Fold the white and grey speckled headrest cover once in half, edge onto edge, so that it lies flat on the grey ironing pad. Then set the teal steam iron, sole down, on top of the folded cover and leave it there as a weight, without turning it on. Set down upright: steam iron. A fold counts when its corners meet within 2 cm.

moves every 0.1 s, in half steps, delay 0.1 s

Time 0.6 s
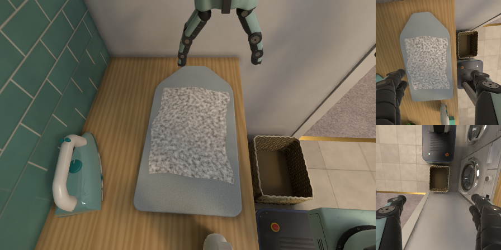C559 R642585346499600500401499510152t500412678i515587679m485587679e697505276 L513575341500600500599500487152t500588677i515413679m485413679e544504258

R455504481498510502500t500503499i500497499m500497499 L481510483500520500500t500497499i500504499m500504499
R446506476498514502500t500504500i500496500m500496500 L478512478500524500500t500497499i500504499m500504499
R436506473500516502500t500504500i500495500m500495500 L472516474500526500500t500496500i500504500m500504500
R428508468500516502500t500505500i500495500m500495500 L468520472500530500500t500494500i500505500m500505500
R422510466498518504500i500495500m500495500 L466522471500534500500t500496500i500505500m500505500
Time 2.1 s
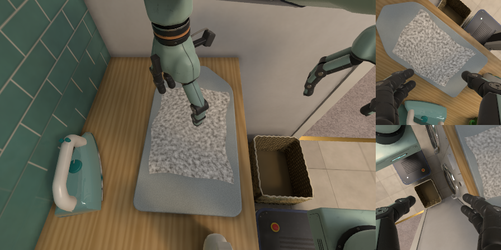C559 R583594320492600497418495557106t500436677i515565678m485565678e663512276 L489592320500600500552500415109t500566677i515435678m485435678e541503251

R419518464498520504500t500502500i500495500m500495500 L468532472500536500500t500495500i500505500m500505500
R419520462498520504500t500504500i500494500m500494500 L468532470500536500500t500493500i500506500m500506500
R420522464500520504500t500509500i500495500m500495500 L470532472500536500500t500490500i500505500m500505500
R420524468500520504500t500508500i500495500m500495500 L470534472500536502500t500492500i500506500m500506500
R418526466498520504500t500508500i500495500m500495500 L470534474500536502500t500493500i500505500m500505500
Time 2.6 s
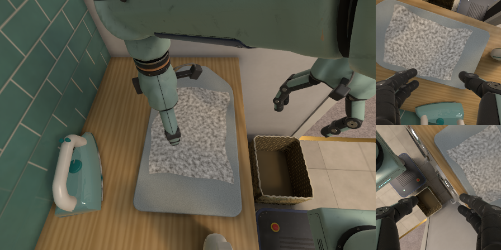C559 R561599311489599497430495571091t500444677i515557678m485557678e647518273 L480601312500600500521500402091t500556677i515443678m485443678e539505251

R419528464498520506500i500494500m500494500 L470534476500536500500t500495500i500506500m500506500
R419530464498522506500t500506500i500495500m500495500 L472536478500536500500t500494500i500505500m500505500
R420532466500522504500i500495500m500495500 L474538478500536500500t500496500i500505500m500505500
R420534466500520504500t500504500i500495500m500495500 L476540478500536500500t500496500i500505500m500505500
R420538464498520504500t500505500i500495500m500495500 L475542480500536500500t500495500i500505500m500505500
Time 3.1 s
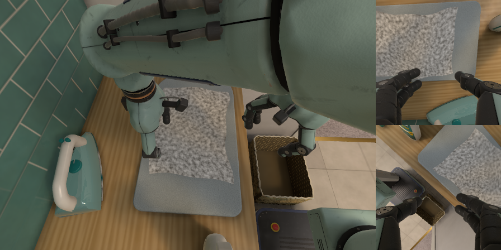C559 R540607302486599497445494583076t500452677i515550678m485550678e631529269 L473611306500600500488500401076t500549677i515451678m485451678e535507253

R428542468498518504500t500505500i500495500m500495500 L479542480500534502500t500495500i500505500m500505500
R436542473500518504500t500505500i500495500m500495500 L483540483500532502500t500495500i500505500m500505500
R446540478500516506500t500505500i500493500m500495500 L487534485500528500500t500495500i500505500m500505500
R457540483500514506500t500505500i500495500m500495500 L489530489500524500500t500495500i500505500m500505500
R467540489500510504500t500505500i500493500m500493500 L491526491500520500500t500495500i500507500m500507500
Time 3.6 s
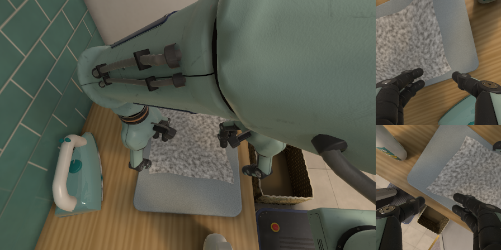C559 R524618295483599498459495591061t500459677i515542678m485543678e619541265 L468621302500600500461500408061t500541677i515458678m485458678e531510255

R475534492500508502500t500505500m500495500 L494522494500516500500t500495500i500505500m500505500
R482526495500508502500t500505500i500495500m500493500 L496516496500512500500t500495500i500507500m500507500
R488518495500506502500t500505500i500495500 L498512496500510500500t500495500
R494510498t500504500i500495500m500495500 L498508498t500495500i500505500m500505500
R498504500t500503500i500495500m500495500 Li500505500m500505500
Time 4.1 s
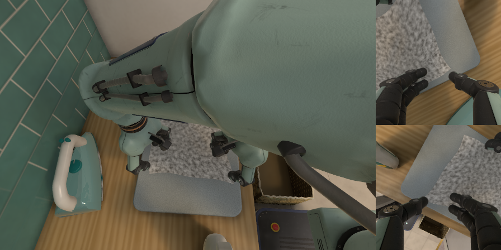C559 R520625293482598499464495593045t500466677i515534678m485534678e615547264 L467625301501600500452500412045t500534677i515466678m485466678e529511256

Rt500504499i500497500m500497500 Lt500494498i500504499m500504499
Rt500510497i500493498m500493498 Lt500499500i500501500m500501500
Rt500501500i500499500m500499500 Li500501500m500501500
Rt500497501 Lt500502501
R500504500 L502504500
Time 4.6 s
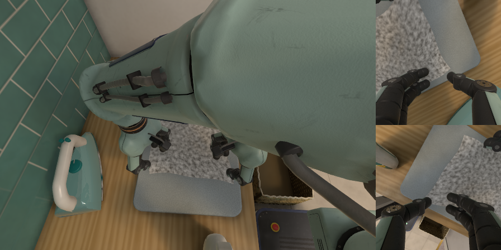C559 R519625293482598499464494593037t500471676i515530678m485530678e615547264 L467625301500600500452500412040t500531676i515469678m485469678e529511256

R500510500 L502508500
R502518500 L502516500
R502524500 L502520500
R502528500 L504526500
R502532502498502498500 L504532500
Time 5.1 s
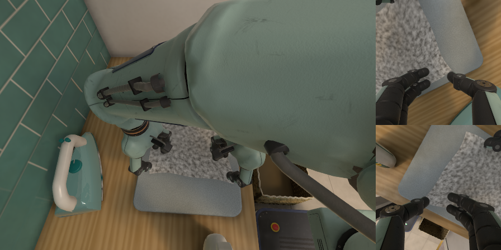C559 R520630293482598499464494593040t500468677i515530678m485530678e615547264 L467629301500600500452500412040t500532677i515470678m485470678e528512257

R502534502 L504536502
R504534502500500498500 L502534502
R504530500 L502528500
R504524500 L502524498
R502516500 L502518500
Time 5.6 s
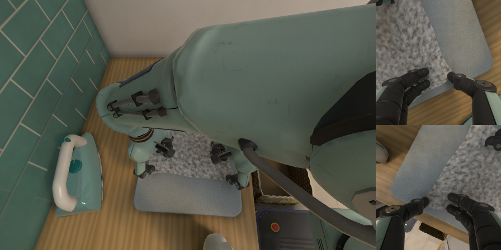C559 R520638294484599499464495593040t500468677i515530678m485530678e614551265 L468638301500600500452500412040t500532677i515470678m485470678e525515260

R500510502 L502512500
L502504500
R502504500
Lm500499501
hold
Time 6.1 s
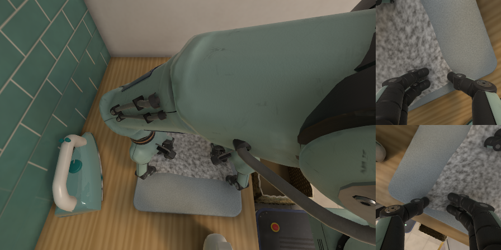C559 R520639294484599499464495593040t500468676i515530678m485530678e614551266 L468639301500600500452500412039t500532677i515470678m485470678e525515260

hold
R500502502t500501500i500499500m500499500 L502502500t500499500
R498502504t500507498i500495499m500495499 L502502502t500493498i500505499m500504499
Rt500515496i500489497m500489497 L504502502t500486496i500510498m500510498
R498504504t500522492i500484495m500484495 L504502504t500479493i500516496m500516496
R498502502t500518494i500485496m500484496 Lt500481494i500515496m500516496
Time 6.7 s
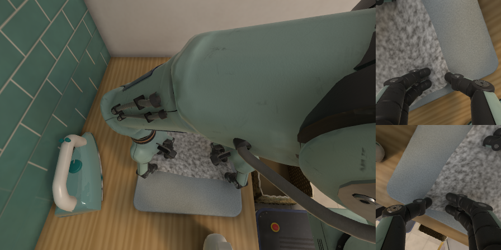C559 R520639295484599499464495593017t500482673i515521675m485522676e613552266 L469639302500600500452500412018t500519673i515478676m485478676e525516260

R500500502t500510497 L500500502t500487496i500512497m500513497
R500498504502500500500t500500502i500497501m500496501 L502498504t500494499i500508499
R500498506t500487507i500509505m500508505 L504498504t500500502i500503501m500503501
R498498504i500509505 L504500504t500501502i500501501m500502501
R500498504t500491504i500506503m500506503 Lt500503503i500499501m500501501
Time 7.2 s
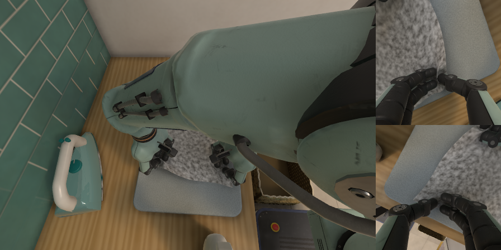C559 R520639295484599500464494593013t500481675i515519677m485516677e613553266 L469639303500600500452500412000t500510672i515487675m485487676e525516261

R500500504t500498501i500501500m500502501 L502500504
R500502504t500505499i500496499m500498500 L504500504t500503502i500498501m500499501
R498504504t500512496i500491497m500492498 L504500504t500499500i500501500m500501500
R498504506502500500500t500519492i500485495m500487495 L502500504t500506503i500495502m500496502
R500502504t500518492i500485494m500486494 L502500504t500504503i500499502m500499502
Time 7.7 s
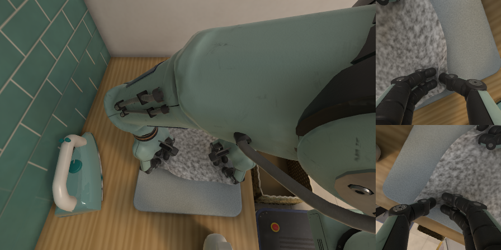C559 R519639297484599500464494593000t500490672i515512675m485511675e612554266 L470639304500600500452500412004t500513674i515486676m485487677e525516261

R500500502t500512495i500489496m500489496 L502500504t500500501i500499501m500500501
R500498504500500502500t500490506i500507504m500506504 L502502504t500491496i500508497m500508497
R498500504t500490506i500507504m500507504 L502504504t500482492i500514494m500514494
R498500504t500498502i500501501m500501501 Lt500482491i500515494m500514494
R498500504t500498503i500500502m500502503 L504502502
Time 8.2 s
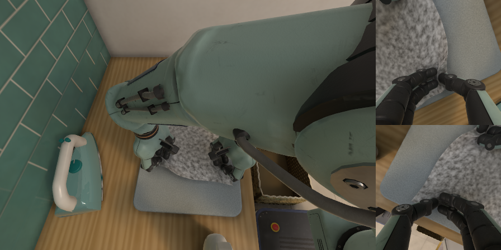C559 R519639297483599500464493593000t500489675i515512677m485509676e613554266 L470639305500600500452500412000t500511674i515489676m485489677e525516262

R498502504502500500500t500501502i500498501m500500502 Lm500514494
Rt500501502i500498501m500500502 L502502502
R500502500t500504500i500496500m500498501
Rt500505500i500495500
Rt500505500m500497501
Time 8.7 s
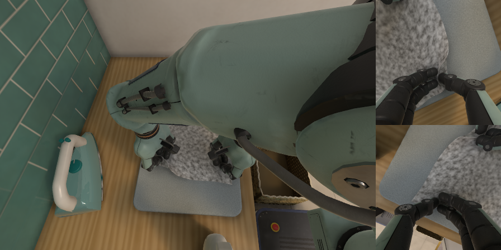C559 R519639298483599501464493593000t500492676i515508678m485507677e612554266 L470639305500600500452500412000t500511674i515490676m485488677e525516262

Ri500495500m500497501
Rm500496501
Rt500508496i500493497m500495498
Rt500517491i500487493m500489494
Rt500524487i500482491m500483491
Rm500484492
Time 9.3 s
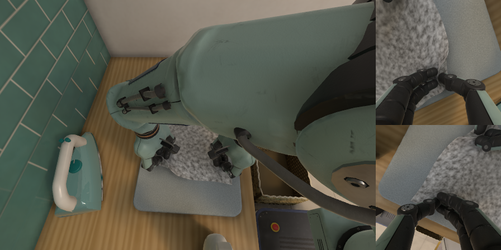C559 R519639298483599502464492593000t500495676i515505678m485504677e612554266 L470639305500600500452500412000t500511674i515490676m485488677e525516262

hold
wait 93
R500494498
R500486498
R500482498
R500484496500500498500t500520489m500485493
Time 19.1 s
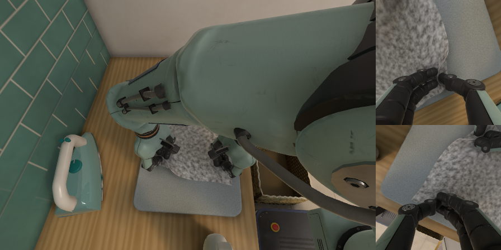C559 R519636298483599501464493593000t500497676i515505678m485504677e613553266 L470639305500600500452500412000t500511674i515490676m485488677e525516262

R500490494500500494500t500512492i500490494m500491495
R501494490498500494500t500504498i500495498m500497499
R501498488498500494500t500493501i500504500m500505501
R501498486500502494500t500496501i500502501m500503501
R501502484500502494500t500493501i500505501m500506501
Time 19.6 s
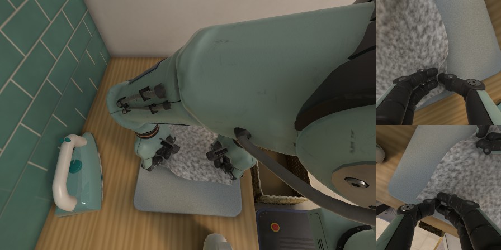C559 R519635295488599501464495593000t500493676i515507678m485506678e610556264 L470639305500600500452500412000t500511674i515490676m485488677e525516262

R501504484500500494500t500497500i500502500m500502500
R501504490t500495500i500504500m500505500
R498504494500500498500t500494500i500507500m500507500
R500502496500500498500t500491500i500510500m500510500
Rt500489500i500511500m500511500
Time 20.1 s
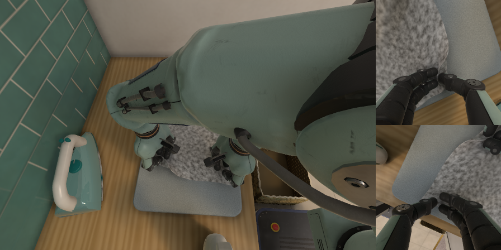C559 R519636293491600501464495593008t500484677i515515678m485514678e609558262 L470639305500600500452500412000t500511674i515490676m485488677e525516262

Rt500489500i500512500m500512500
Rt500488500i500512500m500512500
Rt500489500i500511500m500511500
Rt500493500
hold
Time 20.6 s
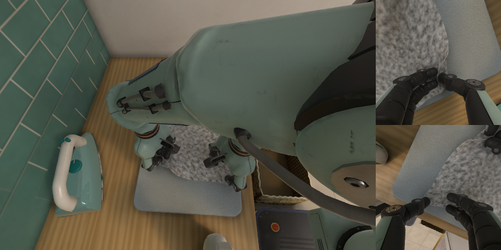C559 R519636293491600501464495593041t500467677i515531678m485531678e609558262 L470639305500600500452500412000t500511674i515490676m485488677e525516262

hold
R498506502
R498512504
R500516506
R499512508
R500508506
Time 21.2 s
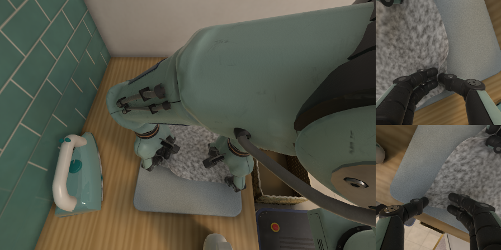C559 R519638293491600501464496593043t500467677i515532678m485532678e608560262 L470639305500600500452500412000t500511674i515490676m485488677e525516262

R500506502t500502500i500498500m500499500
R500504502
R500504504502500500500t500507498i500495499m500496499
R498504506t500502500i500498500m500498500
Rt500503500i500498500
